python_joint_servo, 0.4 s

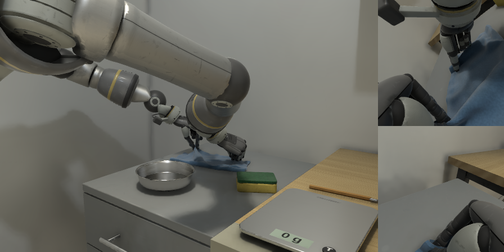R joints 97 22 -99 71 -156 69 -33, 815 -123 732, 48 24 -85, 46 -89 1, 0, tips 14 31 105, 14 44 106, 6 37 53, -9 35 47, -18 35 43. L joints 103 24 -103 68 89 -17 -14, 784 12 752, 20 -13 -97, -56 79 -23, 0, tips 10 -32 105, 14 -42 105, 5 -38 53, -8 -36 47, -18 -35 43. Torso joints 146. Camera -64 -654 1046, 76 62 -20, 63 -77 0
right.servo_j([1.687, 0.387, -1.721, 1.239, -2.727, 1.198, -0.577])
right.gripper.move(0.000)
right.move_thumb(0.014, 0.031, 0.105)
right.move_index(0.014, 0.044, 0.106)
right.move_middle(0.006, 0.037, 0.053)
right.move_ring(-0.009, 0.035, 0.047)
right.move_little(-0.018, 0.035, 0.043)
left.servo_j([1.791, 0.425, -1.796, 1.193, 1.561, -0.291, -0.242])
left.gripper.move(0.000)
left.move_thumb(0.010, -0.032, 0.105)
left.move_index(0.014, -0.042, 0.105)
left.move_middle(0.005, -0.038, 0.053)
left.move_ring(-0.008, -0.036, 0.047)
left.move_little(-0.018, -0.035, 0.043)
torso.move(0.146)

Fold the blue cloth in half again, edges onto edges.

right.servo_j([1.695, 0.408, -1.721, 1.286, -2.725, 1.226, -0.573])
right.move_thumb(0.014, 0.048, 0.099)
right.move_index(0.017, 0.028, 0.099)
right.move_ring(-0.008, 0.036, 0.047)
right.move_little(-0.018, 0.034, 0.043)
left.servo_j([1.815, 0.433, -1.855, 1.235, 1.487, -0.254, -0.129])
left.move_thumb(0.013, -0.048, 0.100)
left.move_index(0.016, -0.029, 0.099)
left.move_middle(0.006, -0.037, 0.053)
left.move_ring(-0.009, -0.035, 0.047)
